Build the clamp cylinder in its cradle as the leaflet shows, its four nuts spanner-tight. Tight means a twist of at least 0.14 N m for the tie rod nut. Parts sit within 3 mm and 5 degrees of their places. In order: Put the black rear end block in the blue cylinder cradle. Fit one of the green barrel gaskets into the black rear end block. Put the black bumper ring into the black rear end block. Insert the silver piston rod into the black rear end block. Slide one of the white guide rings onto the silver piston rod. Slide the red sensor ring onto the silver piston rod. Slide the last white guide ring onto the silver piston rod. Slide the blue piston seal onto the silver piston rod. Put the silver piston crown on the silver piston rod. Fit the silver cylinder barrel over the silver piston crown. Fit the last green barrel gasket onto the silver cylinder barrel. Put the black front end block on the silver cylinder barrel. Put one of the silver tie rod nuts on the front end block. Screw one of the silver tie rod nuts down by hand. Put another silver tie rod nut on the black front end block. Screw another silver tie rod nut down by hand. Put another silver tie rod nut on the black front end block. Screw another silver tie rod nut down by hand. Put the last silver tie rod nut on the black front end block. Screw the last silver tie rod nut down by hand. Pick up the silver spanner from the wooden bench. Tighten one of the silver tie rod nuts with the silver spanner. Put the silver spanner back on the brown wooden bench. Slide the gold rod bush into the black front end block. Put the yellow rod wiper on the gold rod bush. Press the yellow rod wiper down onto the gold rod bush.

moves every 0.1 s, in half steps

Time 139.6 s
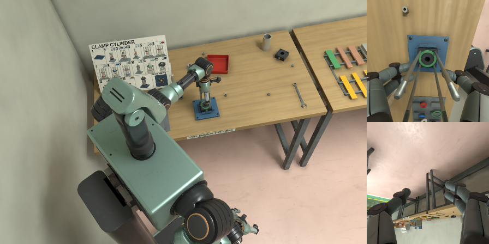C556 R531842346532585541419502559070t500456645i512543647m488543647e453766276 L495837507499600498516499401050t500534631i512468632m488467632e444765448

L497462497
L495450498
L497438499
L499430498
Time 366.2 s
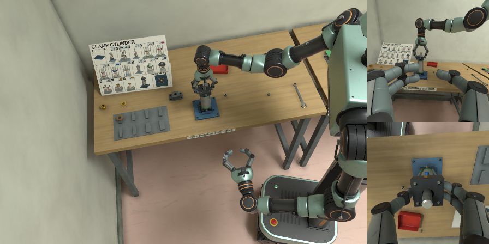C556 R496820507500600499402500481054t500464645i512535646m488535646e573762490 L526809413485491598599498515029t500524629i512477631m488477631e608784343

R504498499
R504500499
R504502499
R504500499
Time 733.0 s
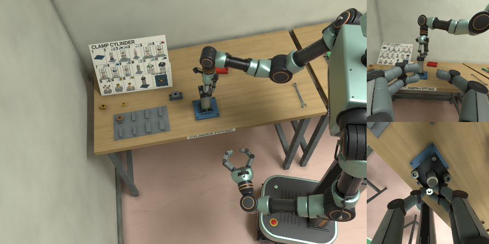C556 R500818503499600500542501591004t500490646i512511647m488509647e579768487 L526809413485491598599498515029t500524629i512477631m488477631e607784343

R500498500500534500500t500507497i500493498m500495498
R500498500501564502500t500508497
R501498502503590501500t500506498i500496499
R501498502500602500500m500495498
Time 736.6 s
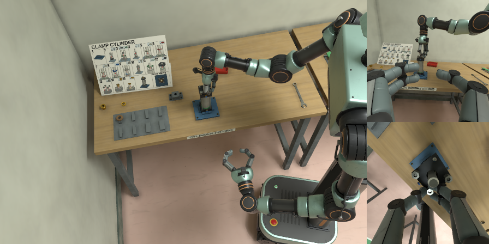C556 R499818503500600500542501591002t500490646i512508647m488510647e578767486 L526809413485491598599498515029t500524629i512477631m488477631e607784343

R503498501501534502500t500508497i500496497m500493497
R501498502503564501500t500505498i500499498m500496498
R501498502500590500500t500505498i500498499m500496499
R501496502500602500500t500506498m500496499
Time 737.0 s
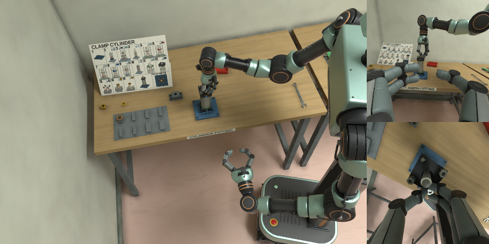C556 R499818503499600500576500565000t500492645i512507646m488508646e578767486 L526809413485491598599498515029t500524629i512477631m488477631e607784343

R503496503500600500500t500506497i500497499m500494498
R503496503500578500500t500507497
R505496502500552500500t500505498m500495498
R504496501500526500500t500502500i500499500m500499500
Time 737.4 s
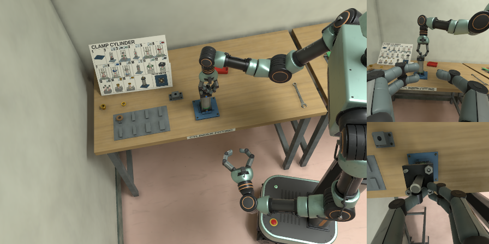C556 R500818505500600501599500514000t500492645i512507646m488508647e578767487 L526809413485491598599498515029t500524629i512477631m488477631e608784343

Rt500499500i500501500m500501500
Rt500498500i500503500m500503500
Rt500497499i500505500m500504500
Rt500496499i500506500m500505500
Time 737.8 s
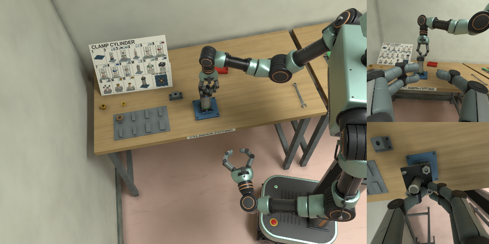C556 R500817505500600501600500509003t500489646i512508646m488510647e578767487 L526809413485491598599498515029t500524629i512477631m488477631e608784343

Rt500494500i500508501m500505500
Ri500505501
Rt500497500
hold
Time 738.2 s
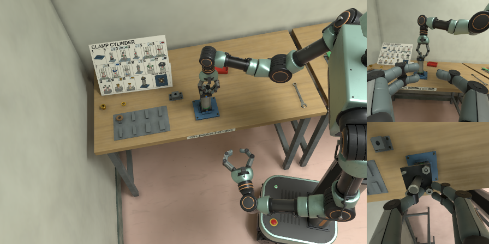C556 R500817505500600501600500510014t500484645i512515647m488515647e578767487 L526809413485491598599498515029t500524629i512477631m488477631e607784343

hold
hold
R503490501
R504480501
R511472502500498500500
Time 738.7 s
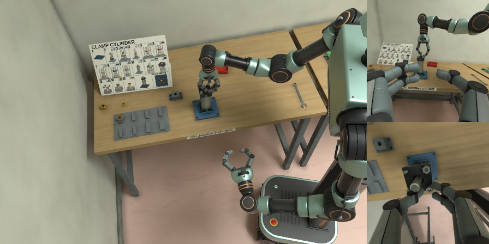C556 R500815505500600501600500510015t500484645i512515647m488515647e578767487 L526809413485491598599498515029t500524629i512477631m488477631e607784343

R525470504500494500500
R544476510500488500500
R558484516500484500500
R563492522500478500500
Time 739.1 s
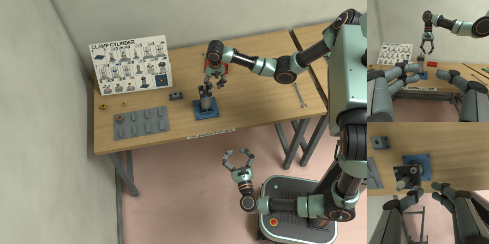C556 R508811506499600501598500517015t500484645i512515647m488515647e585772488 L526809413485491598599498515029t500524629i512477631m488477631e607784343

R559492528500470500500
R548496534500466500500
R536498536499464498500
R528498539499462498500
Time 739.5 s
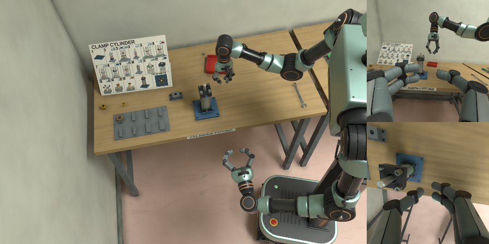C556 R518810514499600501590500543015t500484645i512515647m488515647e593775495 L526809413485491598599498515029t500524629i512477631m488477631e607784343

R527496539500462500500
R528494539500464500500
R530494538500464500500
R530494536500462500500
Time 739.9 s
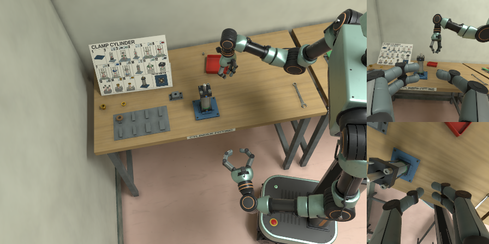C556 R523810521499600500578500563015t500484645i512515647m488515647e599775503 L526809413485491598599498515029t500524629i512477631m488477631e607784343

R528496539500462500500
R526496538500464500500
R527496539500462500500t500499500i500501500m500501500
R528496539500462500500
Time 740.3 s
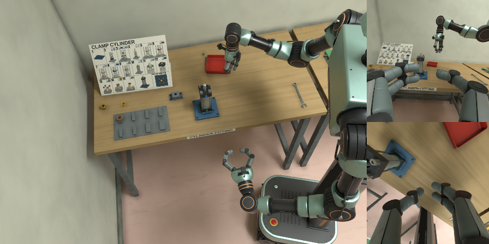C556 R529809530499600500554500584015t500483645i512515647m488515647e604773511 L526809413485491598599498515029t500524629i512477631m488477631e607784343

R529496541500462500500
R530496538500464500500
R528496539500462500500
R528494539500462500500
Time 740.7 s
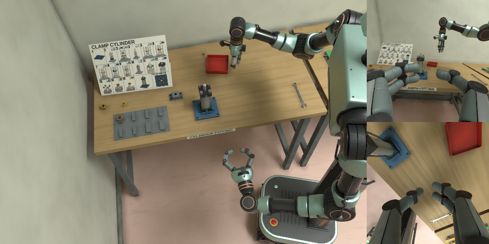C556 R535809538499600500529500596016t500483645i512516647m488516647e611770519 L526809413485491598599498515029t500524629i512477631m488477631e607784343

R528494539500464500500
R526494538500464500500
R527494535500462500500i500501500m500501500
R525494536500464500500
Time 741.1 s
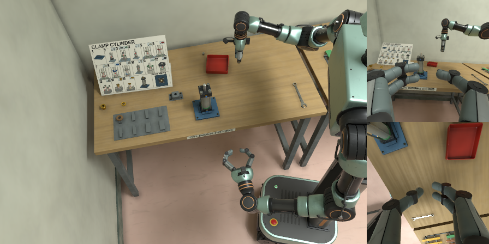C556 R540808545499600500502500600017t500483645i512516647m488516647e617766527 L526809413485491598599498515029t500524629i512477631m488477631e607784343

R524494538500464500500
R525494540500462500500
R523494541500462500500t500499500
R523492541500462500500
